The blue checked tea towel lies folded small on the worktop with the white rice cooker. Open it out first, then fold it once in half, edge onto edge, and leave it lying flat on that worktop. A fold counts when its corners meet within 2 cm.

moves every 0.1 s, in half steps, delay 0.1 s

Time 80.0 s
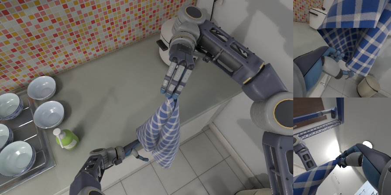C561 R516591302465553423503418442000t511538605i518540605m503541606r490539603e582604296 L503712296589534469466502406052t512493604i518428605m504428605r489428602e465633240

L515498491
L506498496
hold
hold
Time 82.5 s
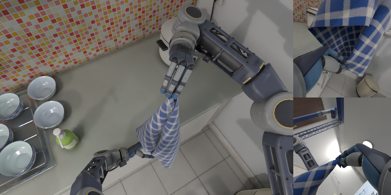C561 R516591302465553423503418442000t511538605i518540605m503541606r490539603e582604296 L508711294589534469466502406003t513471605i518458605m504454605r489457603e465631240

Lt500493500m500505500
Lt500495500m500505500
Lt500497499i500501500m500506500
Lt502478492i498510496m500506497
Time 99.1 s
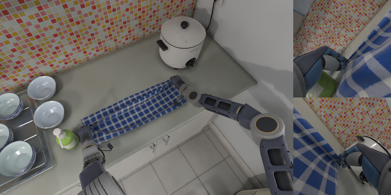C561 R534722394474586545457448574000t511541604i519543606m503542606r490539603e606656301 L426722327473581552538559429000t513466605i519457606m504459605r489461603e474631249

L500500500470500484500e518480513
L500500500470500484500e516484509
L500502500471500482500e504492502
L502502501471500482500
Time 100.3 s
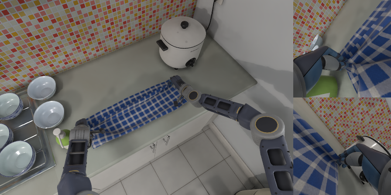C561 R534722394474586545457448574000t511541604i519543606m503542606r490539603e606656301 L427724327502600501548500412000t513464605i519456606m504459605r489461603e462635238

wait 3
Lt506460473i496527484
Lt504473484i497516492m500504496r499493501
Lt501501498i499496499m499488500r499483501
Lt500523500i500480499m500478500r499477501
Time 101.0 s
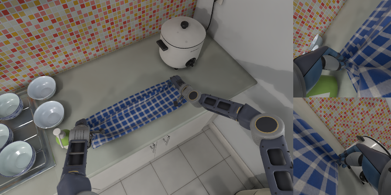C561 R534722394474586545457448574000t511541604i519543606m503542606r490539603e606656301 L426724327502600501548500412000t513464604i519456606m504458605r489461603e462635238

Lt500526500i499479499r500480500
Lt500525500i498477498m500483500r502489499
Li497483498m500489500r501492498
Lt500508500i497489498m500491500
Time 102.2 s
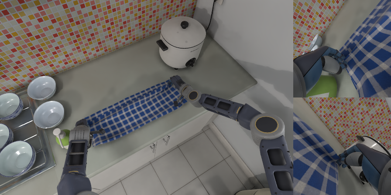C561 R534722394474586545457448574000t511541604i519543606m503542606r490539603e606656301 L427725327502600501548500412004t515460597i517446603m504441603r489436602e462635238

L498498504500498500500m500493502
L498498504i500494501
L498498504500498500500t500506500i500497500
L497498503t500505500
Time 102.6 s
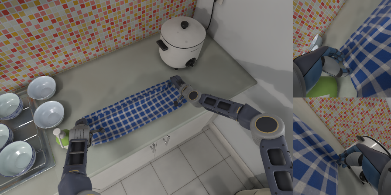C561 R534722394474586545457448574000t511541604i519543606m503542606r490539603e606656301 L426724327502600501548500412040t512486605i518434605m503433605r489433602e463636238

L497500503500498500500
L497498503500496500500i500499500
L498498504
L497498503500498500500
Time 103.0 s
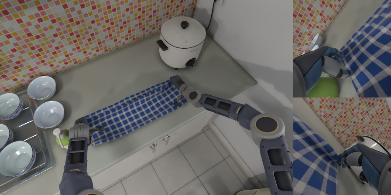C561 R534722394474586545457448574000t511541604i519543606m503542606r490539603e606656301 L425724329503600501550500413045t513490605i518433605m503433605r489433602e463638239

L497498503t500499499
L497498501500498500500
L497498501t500498500
L497498503500496500500
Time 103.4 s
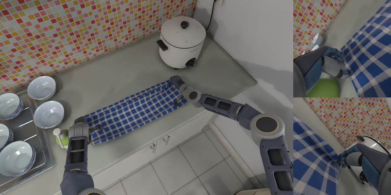C561 R534722394474586545457448574000t511541604i519543606m503542606r490539603e606656301 L424724330503600501551499414044t513490604i518433605m503433605r489433602e464639239

L498498504
L498498504499498502500t500499500
L498498504i499500500
L499498502500498500500
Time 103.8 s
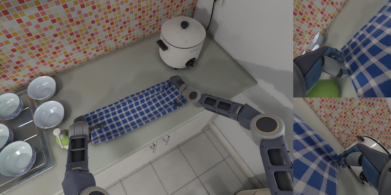C561 R534722394474586545457448574000t511541604i519543606m503542606r490539603e606656301 L424724331502600500553499415043t513489604i518433605m503433605r489433602e465641241

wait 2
R501498498
hold
L501492498i501501500
L499486502
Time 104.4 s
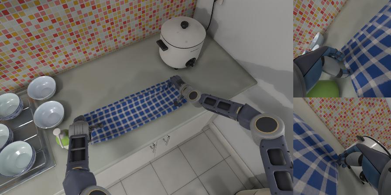C561 R534722394474586545457448574000t511541604i519543606m503542606r490539603e606656301 L424724331502600501554499416043t513488604i517433605m503433605r489433602e465641241

L499486513500504500500
L503492523500506500500
L503498528502506501500
L500502524502506501500
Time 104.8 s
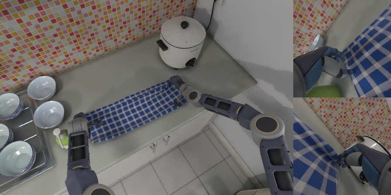C561 R534722394474586545457448574000t511541604i519543606m503542606r490539603e606656301 L423722334502600500552499414042t513488604i518434605m503433605r489433602e466644242

L500506513
L500506504
L500504500
L502504496
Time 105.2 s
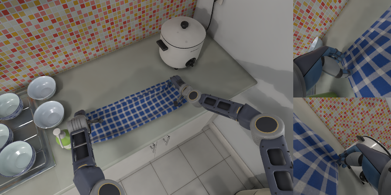C561 R534722394474586545457448574000t511541604i519543606m503542606r490539603e606656301 L423724338502600501549500413042t513488604i518434605m503433605r489433602e471652246

L502500496
hold
hold
L503498495502500501500t500495500i500505500m500505500r500505500
L506500492
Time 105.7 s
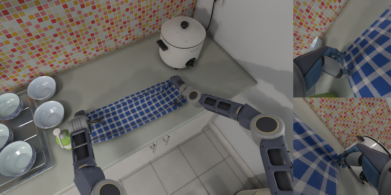C561 R534722394474586545457448574000t511541604i519543606m503542606r490539603e606656301 L423724338502600501549500413042t513488604i518434605m504433605r489433602e471653246

L506500492502500501500t500495500i500505500m500505500
L506498492t500496500i500505500m500505500r500505500
L504498491t500496500i500505500m500505500r500505500
L505500489t500496500i500505500m500505500
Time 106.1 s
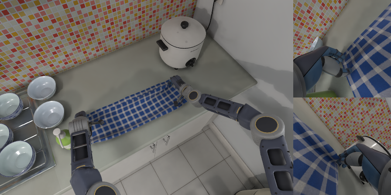C561 R534722394474586545457448574000t511541604i519543606m503542606r490539603e606656301 L424724337501600502549501413032t513484604i518439605m504439605r489438602e468649244

L505500489t500496500i500505500m500505500r500505500
L506500492t500496500i500505500m500505500r500504500
L506500492t500496500i500505500m500505500r500504500
L506500492t500496500i500506500m500505500r500505500
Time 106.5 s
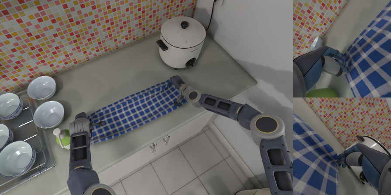C561 R534722394474586545457448574000t511541604i519543606m503542606r490539603e606656301 L424724335501600502549501413023t513480604i518444605m504444605r489443602e467646243

L504500491t500496500i500506500m500505500
L505500489t500496500i500506500m500505500r500505500
L505500489t500496500i500506500m500505500r500505500
L506500492t500496500i500507500m500505500r500505500
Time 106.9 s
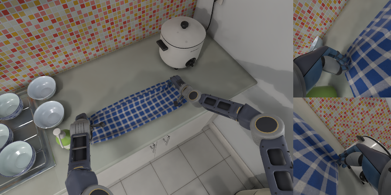C561 R534722394474586545457448574000t511541604i519543606m503542606r490539603e606656301 L425724334501600502549501413013t513475604i518450606m504449605r489449602e465643242

L506500492t500496500i500507499m500505500r500505500
L504500491t500495500i500507498m500505500r500505500
Lt500494500i500507498m500506500r500505500
Lt500493499m500506499r500505500
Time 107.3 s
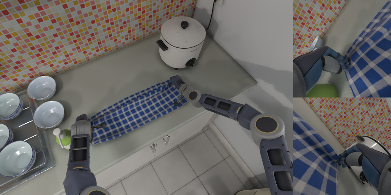C561 R534722394474586545457448574000t511541604i519543606m503542606r490539603e606656301 L426724333501600502549501413005t513473605i518457606m504455606r489455602e465641241

L503502497t500497499m500506499r500505500
Lt501485496i498506498m500505498
Lt503469487i497515493m501508495
Lt506457475i496522487m501512492
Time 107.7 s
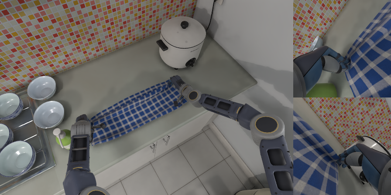C561 R534722394474586545457448574000t511541604i519543606m503542606r490539603e606656301 L426724332501600502549501413002t513473606i519459605m503459606r489461602e465641241

Lt507456472i497525485m501514491
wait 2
Lm501514492
Lt507458473
Lt505468482i498516491m501506495r500494501
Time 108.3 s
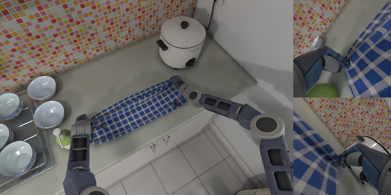C561 R534722394474586545457448574000t511541604i519543606m503542606r490539603e606656301 L426724332501600502549501413000t512470605i518458605m503458606r489462602e465640241

Lt501493496i500496499m500489500r498483502
L501502498t500515500i500481501m500478501r499475501
L500502500t500521500i499477500m499482500r499477500
L499500502t500524500i499476499m499483499r501487498
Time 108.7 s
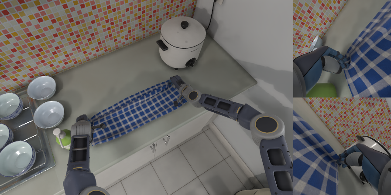C561 R534722395474586545457448574000t511541604i519543606m503542606r490539603e606656301 L426724332501600502549501413013t513472604i518448606m504445606r488443604e465641241

L501500503t500519499i500488499m499488498r502494499
L501500503t500513498i500497499m500494499
L499498502t500509499i500502500m500499500
L497498501500500500500t500504500m500502501
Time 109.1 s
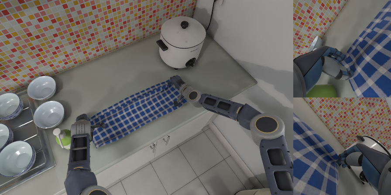C561 R534722395474586545457448574000t511541604i519543606m503542606r490539603e606656301 L426725333502600502549501413050t513494603i518432605m503431604r489434603e465642241

Lt500501501
L499496502t500498501
L499498502t500496501
L499498502t500494501
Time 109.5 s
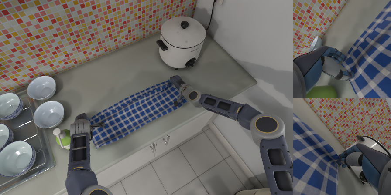C561 R534722394474586545457448574000t511541604i519543606m503542606r490539603e606656301 L425724334502600502549501413049t513495604i517434605m503433605r490434603e466644242

L500498500t500493501
L499498502t500493501
Lt500494500
L500500500t500495500
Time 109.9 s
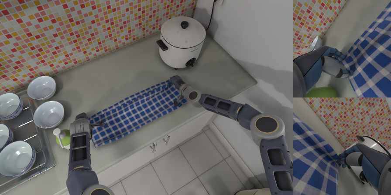C561 R534722394474586545457448574000t511541604i519543606m503542606r490539603e606656301 L425724335502600502549501413044t513490605i517434605m503433605r490434603e466645242

hold
hold
hold
hold
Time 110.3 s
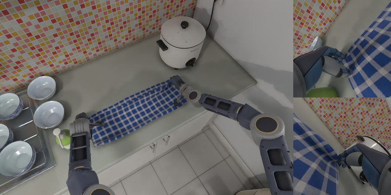C561 R534722394474586545457448574000t511541604i519543606m503542606r490539603e606656301 L425724335502600502549501413041t512487605i517434605m503433605r490434603e466646242

L502500496t500494500i500504501m500505500r500505500
L503500493t500495500
L504500491i500505500
L503500493t501484496i500509498m501505498r500505500
L503498495t503470490i500517495m501509497r500505500
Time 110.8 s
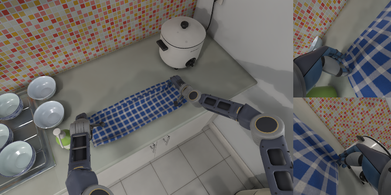C561 R534722394474586545457448574000t511541604i519543606m503542606r490539603e606656301 L425724334502600502549501413033t512484605i517437606m503438605r490438603e466644242

Lr500505500
L499492497t501489497i500506499m500505500r500505500
L501490498t499503502i500500501r500505500
L501492498t499508504i500499501r500505500
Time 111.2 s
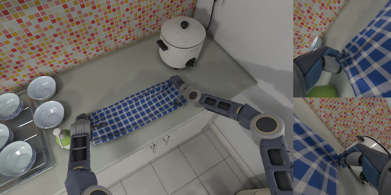C561 R534722395474586545457448574000t511541604i519543606m503542606r490539603e606656301 L426724334502600502549501413000t514460598i517450603m504446603r490444603e465643241

Lt499508504i500499501r500504499
Lt499507503m500500501r500503499
Lt500505502i500498501
Lr500502500
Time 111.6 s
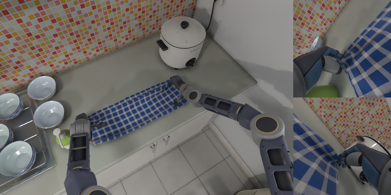C561 R534722394474586545457448574000t511541604i519543606m503542606r490539603e606656301 L425724334502600502549501413008t513468602i517448604m504446604r490449602e465643241

Lt500503501
Lt500498500i500502500m500502500
L501496498t502484494i500510497m500506498
Lt504471485i499518493m500510496r500501500
L500496500t505467479i499520490m500512495r500502500
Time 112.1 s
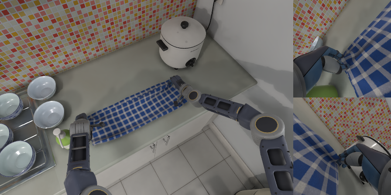C561 R534722394474586545457448574000t511541604i519543606m503542606r490539603e606656301 L425723334502600502549501413006t513468603i517450604m504448605r490451602e465643241

L500496500t504474483i499517492
Li500518492r500502500
L501496498r500502500
Lt504477484i498520491m501507498r500503500
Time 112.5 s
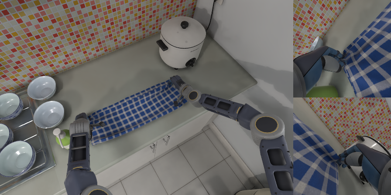C561 R534722394474586545457448574000t511541604i519543606m503542606r490539603e606656301 L425723334502600502549501413000t515457599i518453603m503455602r490453602e465643241

Lt504476484i499521490
hold
L501496498t504475483i499521489m500507497r500502500
L498494499t504475482i498522489m500508496
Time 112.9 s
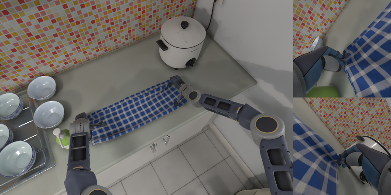C561 R534722394474586545457448574000t511541604i519543606m503542606r490539603e606656301 L425723334502600502549501413000t514457600i518453604m504456603r490455602e465643241

L497490501r500502500
L497488501
L497488501
L498492499t504474481i498523488m500508496
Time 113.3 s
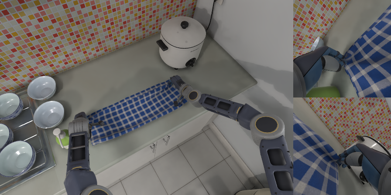C561 R534722394474586545457448574000t511541604i519543606m503542606r490539603e606656301 L425722335502600502549501413000t514457600i518453605m504457603r490458602e466643242

hold
hold
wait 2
R498498504 L500498496m500508496
R497498507501500503500 L498498495
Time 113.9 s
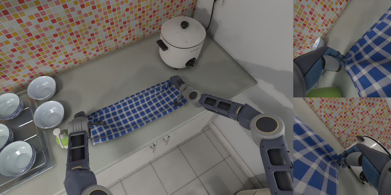C561 R534722394474586545457448574000t511541604i519543606m503542606r490539603e606656301 L424721335502600502549501413000t514457600i518453605m504457603r490458602e466643242

R495498511 L496500494
R497498512 L498500495r500501500
R496498509 L498500495
R497498507
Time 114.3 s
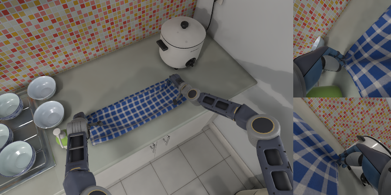C561 R533722397473585545458448574000t511541604i519543606m503542606r490539603e604658301 L423721334502600502549501413000t514457600i518453605m504457603r490458602e465643241

L499498497
R500498500
hold
hold
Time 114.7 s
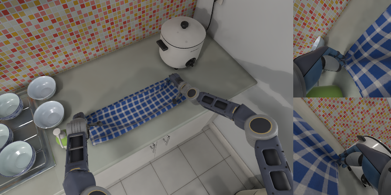C561 R532722398473585545458448574000t511541604i519543606m503542606r490539603e602659301 L423721334502600502549501413000t514457600i518453605m504457603r490459602e465643241

hold
Rt508539474i495474485 L502498496t504474482i498522489r500499500
Rt505525485i497484491m501494495r499505500 Lt502487492i498511494m500499499r499492501
Rt502500497i499502499m500507499r499512500 Lt499513503i500492500m500485502r499484501
Rt501481500i499514500m500511498r499517500 L501498498t499530504i500481500m500477502r500475501
Rt502478501i499517500m500514499r500513500 Lt499535505i501479501m500478502r501481500
Rt503476501i498515499m501513500r501509500 Lt499527502i500484500m500485500r501489499
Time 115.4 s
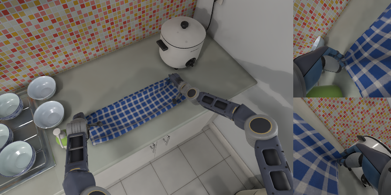C561 R532722398473585545458448574000t511541603i519545606m503546605r489545602e602659301 L423721334502600502549501413000t513460601i517450605m504450604r489449603e465643241

Rt501489500i499506499m500507500r501505500 Lt500511500i500494500m500494500r500495499
Rt500498500i500500499m500502501 Lt500502500m500499500
Ri501498500m500499500 Lt500499500i500501500
Rt500509499r500498500
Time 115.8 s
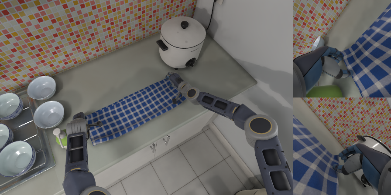C561 R532722398473585545458447574028t513519604i517560605m503559605r489557602e602659301 L423722334502600502549501413046t512490604i518431605m504431605r490433602e465643241

Rt501518496i500494499m500497499 Lt500499500
Rt502526491i499489497m500494498
Rt499494501i500500501m500500501r500502500
Rm500502501
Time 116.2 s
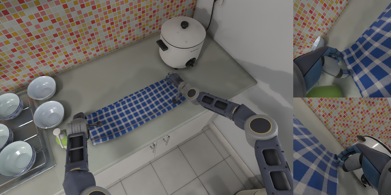C561 R532722398473585545458447574008t514535601i518554604m503556604r489556602e602659301 L423722334502600502549501413045t513489604i518432605m504432605r489432602e465643241

hold
Rt500492502
Ri500501500
hold
R501496498t500494500i500507500m500506500r500506500 L501496498t500507500i500493500m500493500r500493500
R503492503t500483500i500517500m500516500r500512500 L497494501t500515500i500485500m500485500r500485500
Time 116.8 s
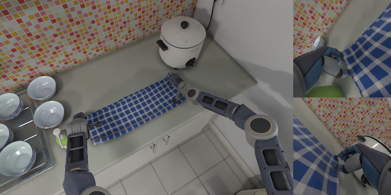C561 R532722398473585545458447574024t513521604i518557606m503558605r489559603e602659301 L423722334502600502549501413044t513489605i518432605m504432605r489432602e465643241

R505484509r500513500 L493490501
R507472510t500486500r500511499 L492480503
R507462508t500491500 L492468503
R507450503t500497500 L499452502
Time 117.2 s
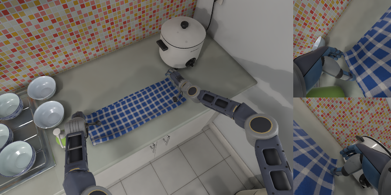C561 R533719400473585545458447574054t513506605i518573606m503573605r489571603e602657302 L422720335502600502549501413073t513503605i518418605m504418605r489418602e465644241

R507440494t500501500 L508438497
R508430477t500502500e529428500 L524428487
R510428460 L533426476
R512430446 L544426467
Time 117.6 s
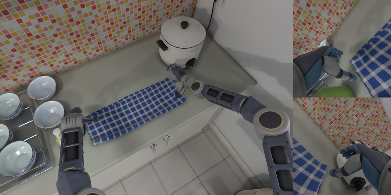C561 R535707399473585545458447574058t513504605i518574606m503574605r489574602e606644303 L424707334501600502549501413074t513504604i518417605m504417605r489417602e464633239

R513434438 L550430464
R512438440e535424481 L549434465
R511444443e529436480 L546440468
R509450451e524446480 L538448469
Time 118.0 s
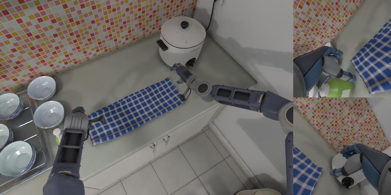C561 R537692387473585545458447574057t513504605i518574606m503574605r489574602e615626299 L433692327501600502549501413074t513504604i518417605m504417605r489417602e465610232

R508456459e519454482 L531456475
R506466468e510464487 L526466481
R505476476e507474490 L520474485
R502486486e503488495 L510486492
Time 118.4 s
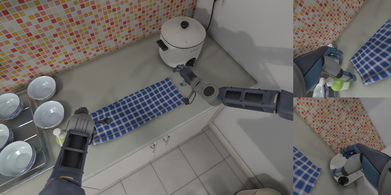C561 R539683378473585545458447574057t513504605i518574606m503574605r489574602e620616295 L440683322501600502549501413074t513504604i518417605m504417605r489417602e469598228

Re501496498 L503494497
hold
hold
R496510509t500506500i500494500m500493500r500492500
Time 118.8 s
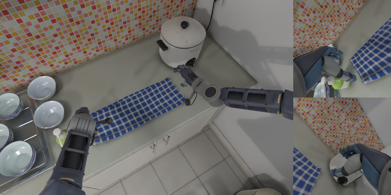C561 R539682376473585545458447574057t513504605i518574606m503574605r489574602e620614295 L442681322501600502549501413074t513504604i518417605m504417605r489417602e469596227

R490522522t500511500i500489500m500488500r500487500
R481536535t500511500i500489500m500488500r500488500
R478544547t500510500i500489500m500488500r500488500
R474554556t500510500i500489500m500495500r500495500e454572527
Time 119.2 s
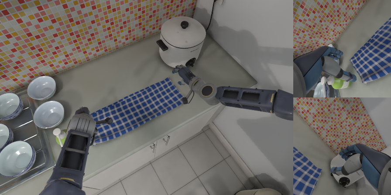C561 R537687381473585545458448574040t513512605i518565606m503564605r489564602e617619297 L442681321502600502549501413074t513504604i518417605m504417605r489417602e469596227

R472562560t500509500i500494500m500495500r500496500e449584525
R471566562t500504500i500495500m500496500r500496500e439592522
R473566558m500499500e436592514 Le500502500
R480562548t501508497i500493498m500497499e442588506
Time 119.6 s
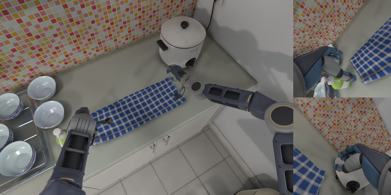C561 R531699393473585545458448574023t513522605i518556606m503558605r489558602e605636303 L442682322501600502549501413074t513504604i518417605m504417605r489417602e469596227

R488558536t500501500i500499500m500499500e449582501
R495548524t500509498i500495499m500497499e463568494
R498534514t501513496i499493498m500495499e472550494
R499516506t500499500i500502500m500500501e482526496
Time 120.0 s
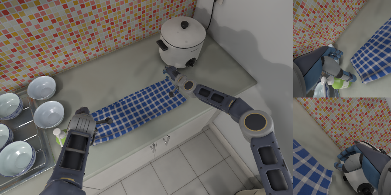C561 R527713403473585545458448574016t513525604i518552605m503555605r489555602e595654303 L442682322501600502549501413074t513504604i518417605m504417605r489417602e469596227

Rm500501501e492508498
Rt499491503
hold
hold
